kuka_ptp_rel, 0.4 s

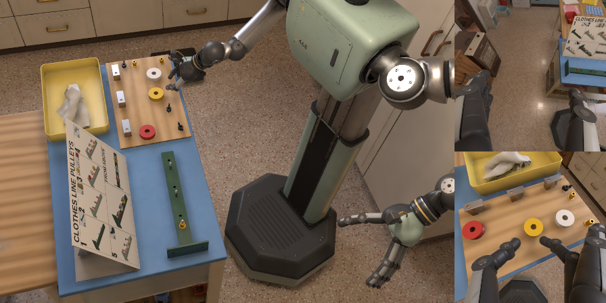R joints -42 28 -1 128 35 -58 117, 342 -446 115, 49 -44 -75, -62 -78 5, 31, tips 0 -26 145, 23 98 133, 0 24 147, -23 103 129. L joints 49 138 -61 137 -18 14 -173, 392 474 467, 72 -15 -68, -27 -96 -7, 126, tips 0 76 145, 23 -74 147, 0 -74 147, -23 -74 147. Torso joints 942. Base. Camera 912 602 1431, -36 -43 -83, -82 56 7

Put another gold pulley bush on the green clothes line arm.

R: PTP_REL {A1 -4.06, A2 -3.70, A3 15.41, A4 -3.15, A5 -14.15, A6 -1.39, A7 14.98}
R: GRIP(31.8)
L: PTP_REL {A1 -0.01, A2 -0.09, A3 -0.17, A4 0.01, A5 0.06, A6 -0.13, A7 -0.12}
SET_torso({t1 1.0})
